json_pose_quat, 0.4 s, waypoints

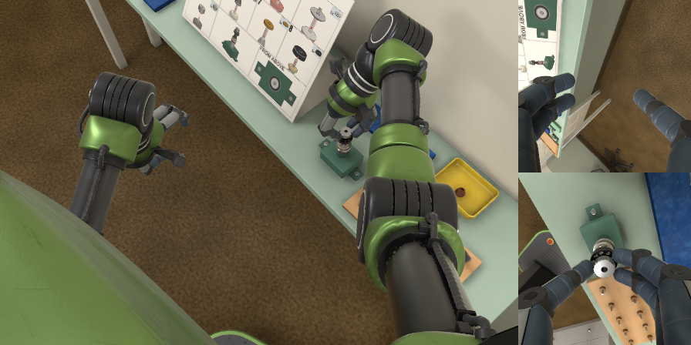R 579 24 1000, 1 0 -100, 79 -61 1, 18, tips 0 -19 146, 12 17 146, -12 16 146. L 394 299 1046, 57 7 -82, -82 10 -56, 60, tips 0 39 146, 12 -38 146, -12 -38 146. Base. Camera 71 -118 1867, 36 26 -89, 48 -88 -6
{"right": {"position": [0.579, 0.024, 1.000], "rotation": [0.002, 0.898, 0.440, 0.005], "gripper": 0.018, "thumb": [0.000, -0.019, 0.146], "index": [0.012, 0.017, 0.146], "middle": [-0.012, 0.016, 0.146]}, "left": {"position": [0.394, 0.299, 1.046], "rotation": [0.244, -0.648, 0.700, -0.172], "gripper": 0.060, "thumb": [0.000, 0.039, 0.146], "index": [0.012, -0.038, 0.146], "middle": [-0.012, -0.038, 0.146]}, "base": [0.000, 0.000, 0.000]}

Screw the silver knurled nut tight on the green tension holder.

{"right": {"position": [0.578, 0.025, 1.002], "rotation": [0.004, 0.962, 0.273, 0.000], "gripper": 0.000, "thumb": [0.000, -0.005, 0.140], "index": [0.012, 0.007, 0.143], "middle": [-0.012, 0.006, 0.143]}, "left": {"position": [0.393, 0.299, 1.046], "rotation": [0.244, -0.648, 0.700, -0.173], "thumb": [0.000, 0.040, 0.146], "index": [0.012, -0.039, 0.147], "middle": [-0.012, -0.039, 0.147]}}
